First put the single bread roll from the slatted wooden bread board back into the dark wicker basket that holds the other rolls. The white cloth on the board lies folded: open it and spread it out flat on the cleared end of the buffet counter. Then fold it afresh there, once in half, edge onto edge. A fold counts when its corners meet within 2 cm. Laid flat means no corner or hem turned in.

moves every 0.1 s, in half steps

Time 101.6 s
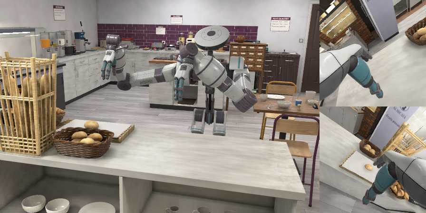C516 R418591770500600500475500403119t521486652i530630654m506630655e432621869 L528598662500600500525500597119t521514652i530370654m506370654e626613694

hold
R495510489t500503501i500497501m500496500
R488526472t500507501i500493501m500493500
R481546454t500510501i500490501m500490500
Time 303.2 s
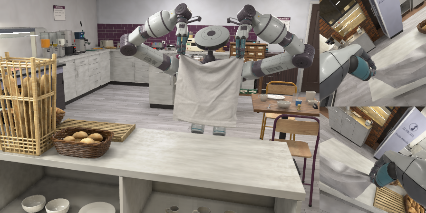C516 R534544712500600500475500403000t522555650i530568653m506569653e448542783 L613546691500600500525500597000t521446651i530430654m506432652e718551722

hold
hold
hold
hold
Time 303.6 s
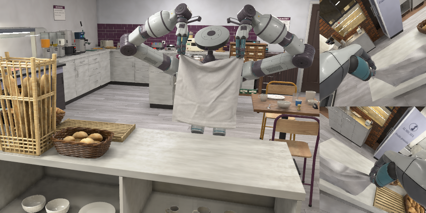C516 R534544712500600500475500403000t522555650i530568653m506569653e448542783 L613546691500600500525500597000t521446651i530430654m506432652e718551723

hold
hold
hold
hold
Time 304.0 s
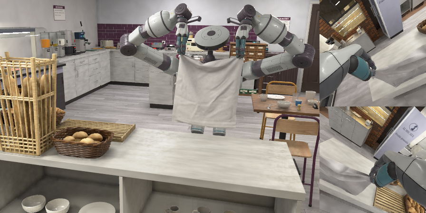C516 R533544712500600500475500403000t522555650i530568653m506569653e448542783 L613546691500600500525500597000t521446651i530430654m506432652e718551723

hold
hold
hold
hold
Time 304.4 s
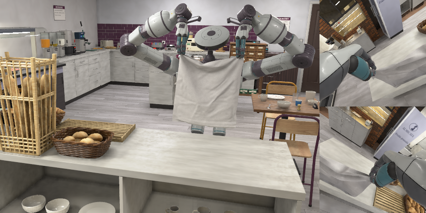C516 R533544712500600500475500403000t522555650i530568653m506569653e448542783 L613546691500600500525500597000t521446651i530430654m506432652e718551723

hold
hold
hold
hold
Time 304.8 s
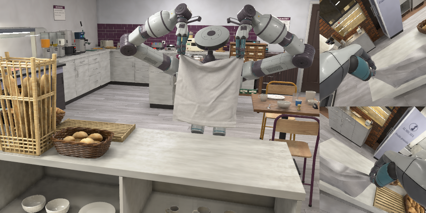C516 R533544712500600500475500403000t522555650i530568653m506569653e448542783 L613546691500600500525500597000t521446651i530430654m506432652e718551723

hold
hold
hold
hold
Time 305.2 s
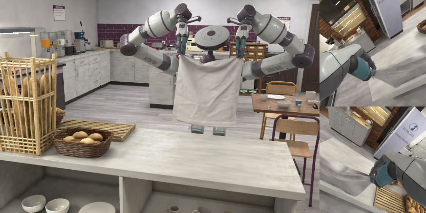C516 R533544712500600500475500403000t522555650i530568653m506569653e448542783 L613546691500600500525500597000t521446651i530430654m506433652e718551723

hold
hold
hold
hold
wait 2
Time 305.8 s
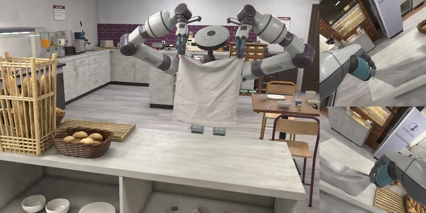C516 R533544712500600500475500403000t522555650i530568653m506569653e448542783 L613546691500600500525500597000t521446651i530430654m506433652e718551723

hold
hold
hold
hold
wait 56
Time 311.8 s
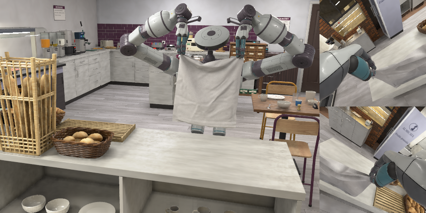C516 R533544712500600500475500403000t522555650i530568653m506569653e448542783 L613546691500600500525500597000t522446651i530430654m506433652e718551723

hold
hold
hold
hold
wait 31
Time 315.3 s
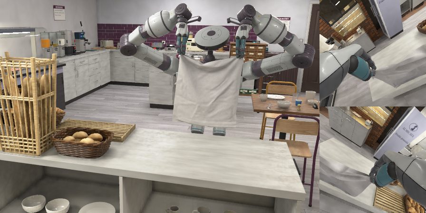C516 R533544712500600500475500403000t522555650i530568653m506569653e448542783 L613546691500600500525500597000t522446651i530430654m506433652e718551723

hold
hold
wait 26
R497518495 L498518492
R495538487 L496536484
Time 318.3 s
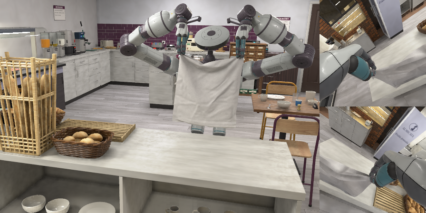C516 R533545711500600500475500403000t522555650i530568653m506569653e448542783 L612547691500600500526500597000t522446651i530430654m506433652e718551722

R494552479 L495548478
R492554475 L494550474
R491552469 L493548468
R489546461e493524495 L491544460e502518495
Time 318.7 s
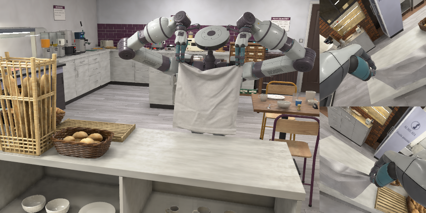C516 R532557706500600500475500403000t522555650i530568653m506569653e445549782 L611557685500600500525500597000t522446651i530430654m506433652e719557721

R486540451e496518493 L487538453
R485534445 L485534445498498501500
R484534438497498499500 L484534438
R484542434496498500500 L484540434496500502500
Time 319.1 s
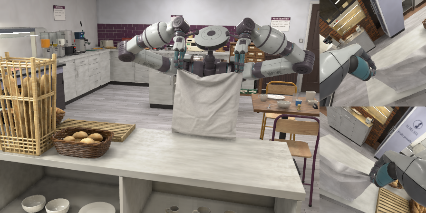C516 R529565695500600500475500403000t522555650i530568653m506569653e445553779 L608565674500600500525500597000t522446651i530430654m506433652e717560718

R483546432494500501500 L482546430492500502500
R482550430492500502500e498526487 L482550430490500503500
R482554429490500503500 L483554428490500503500e494528488
R481558427490500503500 L482558426490500503500e491528487
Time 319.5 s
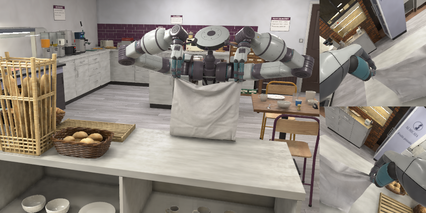C516 R525575679499600496476496403000t522555650i530568653m506569653e446559775 L604575658499600495525505597000t522446651i530430654m506433652e715566715

R480564425489500501500 L482564424490500503500e494530488
R479566423487500502500 L481568422488500504500
R481568422486500503500 L479568423488500504500
R482570424487500502500 L480570425488500504500
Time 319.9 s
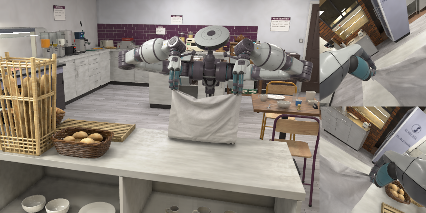C516 R520589663497599489476488404000t522555650i530568653m506569653e446567771 L600589642497599489525512596000t522446651i530430654m506433652e712573711

R482570424487500502500e505538479 L482568424487500505500e489534488
R479570423486502503500e506536481 L482568424487500505500e497518495
R480568425484502504500e506540481 L480570425486500503500e486538487
R481570427486500503500e508544480 L480568425484500504500e477550481
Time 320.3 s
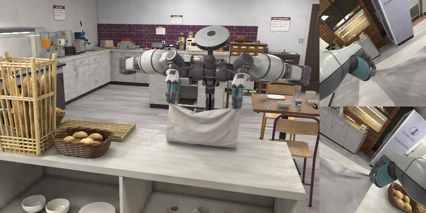C516 R516603646495598481475480405000t522555650i530568653m506569653e448576766 L596603625495598481524520595000t522446651i530430654m506433652e708579708

R482570424486500503500e510542479 L480572425485500505500e481548485
R481572422484500504500e511544478 L482570424485500505500e479542486
R482570424482500505500e513546478 L482570424484500504500e474544484
R480570425482500505500e515546477 L482568424482500505500e472544485
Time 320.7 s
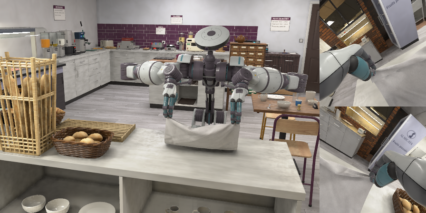C516 R512618629492595471476470407000t522555650i530568653m506569653e451584761 L591618608493595471524530593000t522446651i530431654m506433652e702589704

R480570425481500503500e518548477 L480568425482500505500e472546485
R481568422481500503500e521550476 L480568425480500506500e468548485
R481568422481500503500e525552474 L478568421480502506500e463548485
R480562421480500506500e528550472 L480564421480500506500e459548485
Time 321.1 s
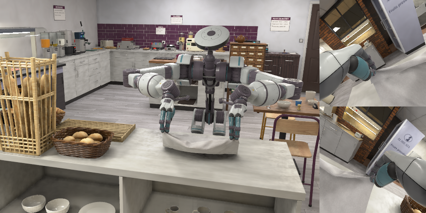C516 R507633612490591461477459412000t522555650i530568653m506569653e456594755 L587633591490591460523541588000t522446651i530431654m506433652e695598701

R480556421480500506500e532550470 L480556421480500506500e454548485
R481548422479500504500e536548470 L481548422480500506500e452548486
R481542422479500504500e540546468 L481540422480500506500e446546487
R480538421480500506500e545544466 L478538421480500506500e439546486
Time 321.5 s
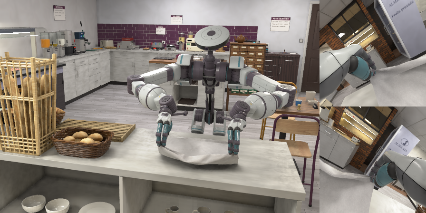C516 R504642597487586451479449417000t522555650i530568653m506569653e464604748 L583642576487586450521551583000t521446651i530431654m506433652e684607697

R481534418480500506500e553546464 L477536420480500506500e433546487
R481534418481500503500e560546463 L479534419482500505500
R481528422481500503500e562544464 L481526422482500505500
R482522429482500505500e565542465 L482524429482500505500
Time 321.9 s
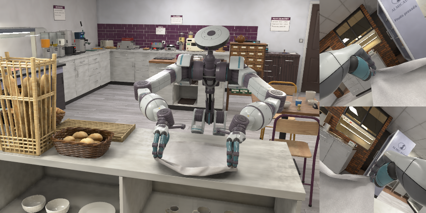C516 R499650577485578440481438424000t521555650i530568653m506569653e476612740 L578650557484578440520562576000t521446651i530431654m506433652e669615695

R484518434482500505500e571538464 L482518435482500505500
R484514438484500504500e576532464 L484514438484498504500
R488512450486502503500e571526468 L487510448487498505500
R491510464489502501500 L488512463490500503500
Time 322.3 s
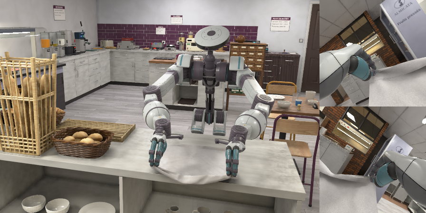C516 R495654564483572433483430430000t521555650i530568653m506569653e491618732 L575654543482571432518570569000t521446651i530431654m506433652e651622694

R494502480 L495504482
R497498495496500502500
L501496502
R500498500 L498498501498498501500
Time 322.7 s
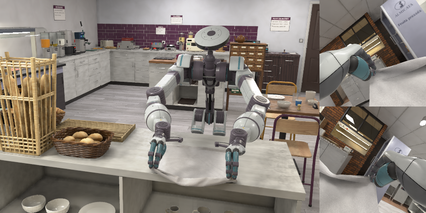C516 R495654562482570430483428432000t522555650i530568653m506569653e495619730 L574654541482570431518572567000t521446651i530431654m506433652e646623694

hold
hold
hold
hold
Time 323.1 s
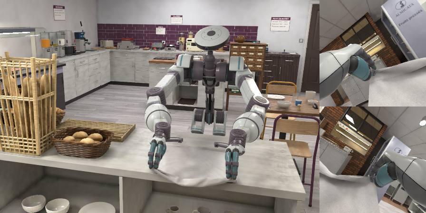C516 R495654562482570430483428432000t521555650i530568653m506569653e496620730 L574654541482569430517572567000t521446651i530431654m506433652e646624694

R499498503
R499498503
hold
hold
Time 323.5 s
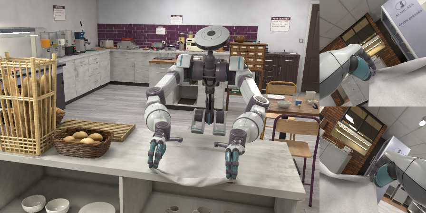C516 R494654562482569430483428433000t522555650i530568653m506569653e495620731 L574654541482569430517572567000t521446651i530431654m506433652e646624694

hold
R502514499 L500514500
R501526497 L499526498
R499534498 L498534496
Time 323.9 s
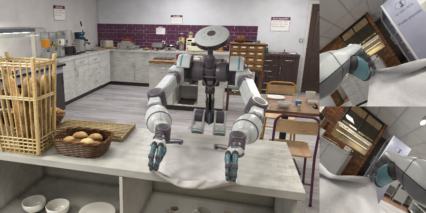C516 R495658562482570430483428432000t521555650i530568653m506569653e497621730 L574658541482569430517572567000t521446651i530431654m506433652e644625695

R498526496 L502526495
R499516498 L499516498t501499499i500502499m500495501
Lt500517502i500487501m500484502
R501498502 L501498502t500529503i500481501m500481502
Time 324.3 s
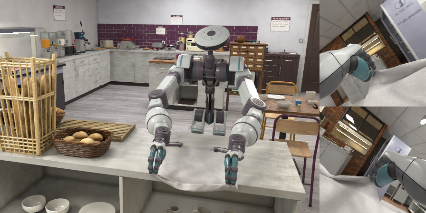C516 R494660561482569430483428433000t521555650i530568653m506569653e499623730 L574661540482569430517572567008t522453652i530425654m506423654e641627696

L503500501t500529502i500479501m500484501
Li500486500m500487501
Lm500492500
Lt500502500
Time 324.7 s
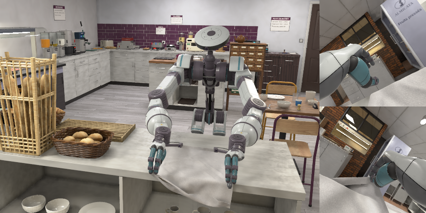C516 R494661562482570430483428433000t521555650i530568653m506569653e499623730 L574661540482569430517572567048t521477653i530408655m506408655e642627696

hold
hold
hold
hold
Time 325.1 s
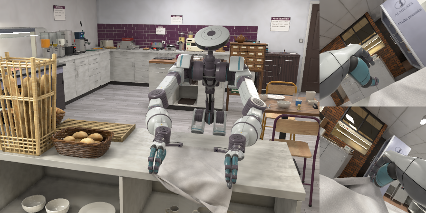C516 R494661562482569430483428433000t521555650i530568653m506569653e499623730 L574661540482569430517572567050t521477653i530407655m506407654e642627696

hold
hold
R500502500
hold
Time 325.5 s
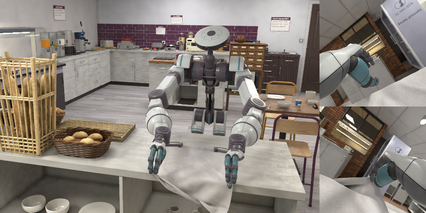C516 R494661562482570430483428433000t521555650i530568653m506569653e499623730 L574661540482569430517572567050t521477653i530407655m506407654e642627696

hold
hold
hold
hold
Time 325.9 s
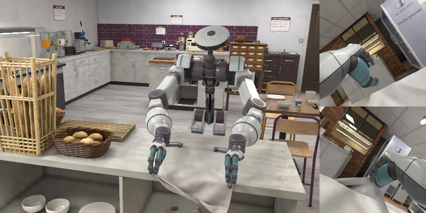C516 R494661562482570430483428433000t521555650i530568653m506569653e499623730 L574661540482569430517572567050t521477653i530407655m506407654e642627696

hold
hold
hold
hold
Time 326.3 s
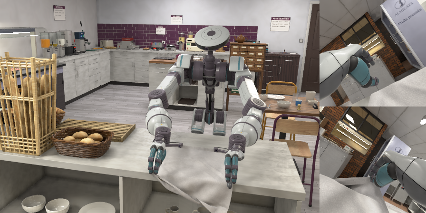C516 R494661562482570430483428433000t522555650i530568653m506569653e499623730 L574661540482569430517572567050t521477653i530407655m506407654e642627696

hold
hold
hold
hold
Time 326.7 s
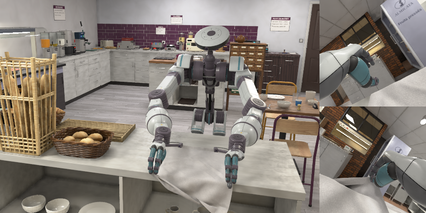C516 R494661562482569430483428433000t521555650i530568653m506569653e499623730 L574661540482569430517572567050t521477653i530407655m506407654e642627696

L504476507
L509450518
R502498499 L517428534502500499500e594456490
L521424550508502498500e608440492
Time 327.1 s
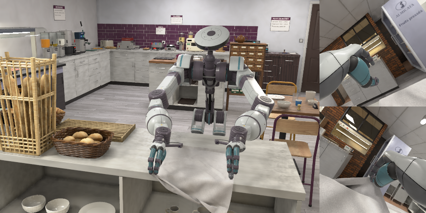C516 R494661561482570430483428433000t522555650i530568653m506569653e499623730 L575652544483569430517572567050t521477653i530407655m506407654e653623695

R501498502 L527438571519502497500e615428497
L529464588530502493500
L530480599536500491500
R500502500 L529488602537500490500
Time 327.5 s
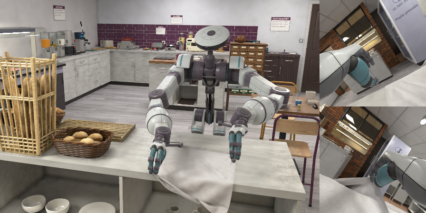C516 R495661562482570430483428433000t522555650i530568653m506569653e500623730 L581643562486581443520559578050t521477653i530407655m506407654e676609695

L529490602537502490500e573438515
L530488599538502492500e565440516
L529490600538502492500e552448514
L525494602537500490500e547456517
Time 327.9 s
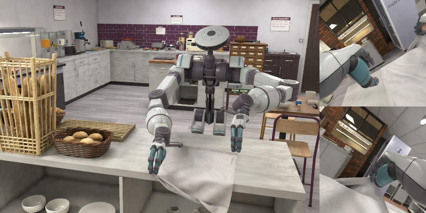C516 R494661562482570430483428433000t522555650i530568653m506569653e499623730 L589642588491594468524533591050t521477653i530407655m506407654e691599699

L522496601536500491500e539464516
L522498601536500491500e531470513
L522502601536500491500e530474514
L520502600534500492500e527478513
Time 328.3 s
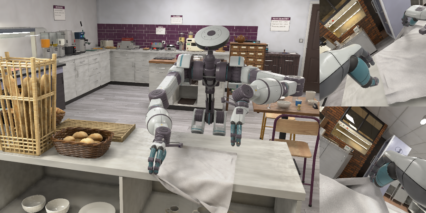C516 R494661561482570430483428433000t522555650i530568653m506569653e500623730 L594642611498600491525510596050t521477653i530407655m506407654e699593702

L518506601534500492500e524482512
L518508601534500492500e522488511
L515508600534500492500e519490511
L515510600533500490500e513492507
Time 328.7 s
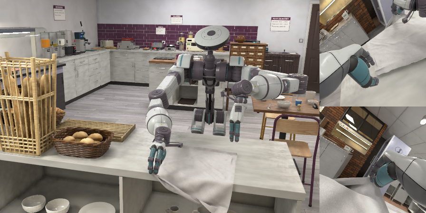C516 R494661561482569430483428433000t522555650i530568653m506569653e499623730 L598644634503599513525486596050t521477653i530407655m506407654e705590705

L514512598531500491500e513494507
L512510590529500492500e513496507
L510506571524500494500e510496506
L507504548516500496500
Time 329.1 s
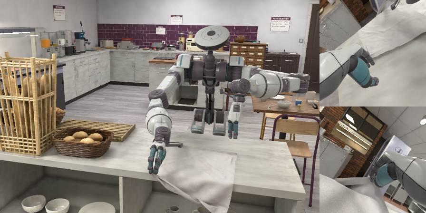C516 R494661561482569430483428433000t522555650i530568653m506569653e499623730 L601646652508595530524469592050t521477653i530407655m506407654e708589707

L503502523510500497500
hold
R499500498
hold
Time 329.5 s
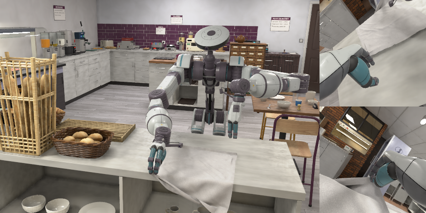C516 R494661561482570430483428433000t522555650i530568653m506569653e500623730 L601646654509594533524466591050t521477653i530407655m506407654e708589707

hold
hold
hold
L500500500t505498501i500495500m500499500
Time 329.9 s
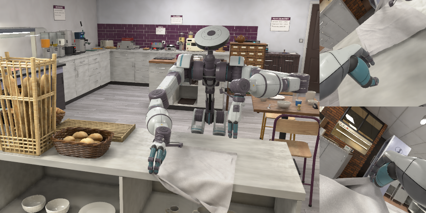C516 R495661561482569430483428433000t522555650i530568653m506569653e500623730 L601646654509594533524466591050t521477653i530407655m506407654e708589707

Lt536480498i501477499m500484503
Lt561454483i504450491m500453501
Lt561430461i506430472m500427488
Lt527421446i506442469m501431477
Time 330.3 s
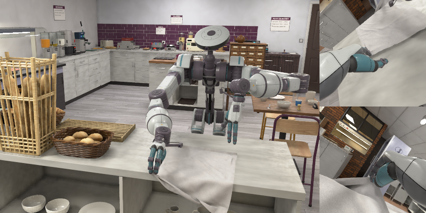C516 R494661561482569430483428433000t522555650i530568653m506569653e500623730 L601646654509594533524466591057t582438639i533358646m505361656e708589707

Lt493435452i504470479m501451472
Lt482463473i502491491
Lt487486490i501495494m500489489
Lt492496499
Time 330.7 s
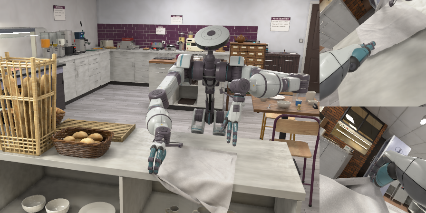C516 R494661561482569430483428433000t522555650i530568653m506569653e500623730 L601646654509594533524466591035t576374592i537325622m506312628e708589707

hold
Lt497499501m500499499
Lt499499499
hold
hold
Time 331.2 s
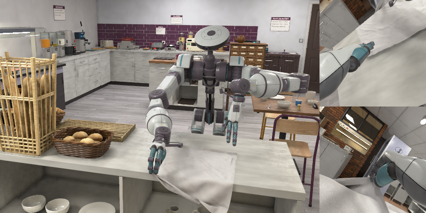C516 R494661561482569430483428433000t522555650i530568653m506569653e500623730 L601646654509594533524466591035t573372592i538323620m506310626e708589707

hold
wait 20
L501520502
L503542505
L506552508
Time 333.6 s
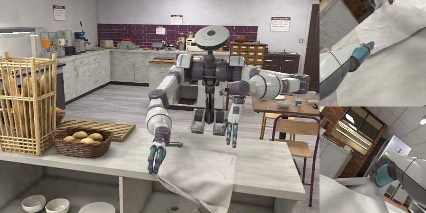C516 R494661561482570430483428433000t521555650i530568653m506569653e500623730 L601651655509594533524466591035t573372592i538323620m506310626e709591708

L505548511501498502500
L505538515e510512506
L506528521e513506509
L505518522498500501500e513504509
